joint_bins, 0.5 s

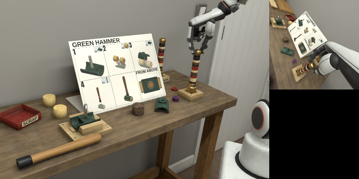R joints 66 -2 100 13 83 -101, 371 -379 230, 0 0 -100, 100 3 0, 1, tips 2 49 177, 40 79 177, 9 63 99, -14 59 88, -30 57 80. Torso joints 430. Base. Camera 242 878 561, 28 -87 -41, -94 -34 7

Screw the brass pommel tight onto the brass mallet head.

128 128 128 128 128 128 0 135 125 127 122 132 128 128 128 128 128 127 129 128 128 128 128 128 128 128
